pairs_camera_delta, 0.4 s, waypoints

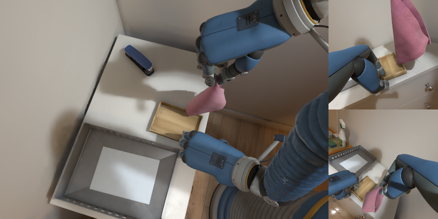R 131 -79 580, 0 34 94, -100 -6 3, 0, tips 22 61 198, 30 85 201, 11 72 101, -19 69 90. L 110 111 790, -12 1 99, 93 35 11, 10, tips 27 -49 198, 28 -101 200, 11 -70 119, -18 -65 106. Camera 817, 0 -31 -95

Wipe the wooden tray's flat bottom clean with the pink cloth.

R: position x=+0 y=+0 z=+0 thumb thumb_x=+5 thumb_y=+13 thumb_z=-3 index index_x=+2 index_y=-14 index_z=-4 middle middle_x=+0 middle_y=+0 middle_z=+0 ring ring_x=+0 ring_y=+0 ring_z=+0 | L: position x=+0 y=+0 z=+1 rotation rx=+0.0 ry=-0.1 rz=+0.1 grip=+1 thumb thumb_x=-1 thumb_y=+1 thumb_z=+0 index index_x=+0 index_y=+0 index_z=+0 middle middle_x=+0 middle_y=-1 middle_z=+0 ring ring_x=+0 ring_y=+0 ring_z=+0
